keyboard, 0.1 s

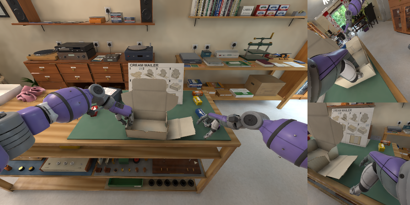R 247 476 387, -52 85 -6, -9 2 100, 51, tips 15 2 124, 15 92 126, 7 44 74, -10 41 66. L -135 468 412, 11 99 0, -99 11 0, 0, tips 17 -39 123, 16 -57 124, 6 -45 63, -10 -43 55. Base. Head 0 38. Camera 1373, 0 62 79, 100 0 0

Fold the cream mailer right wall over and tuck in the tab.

R> a10 f4 s2 e1 j2
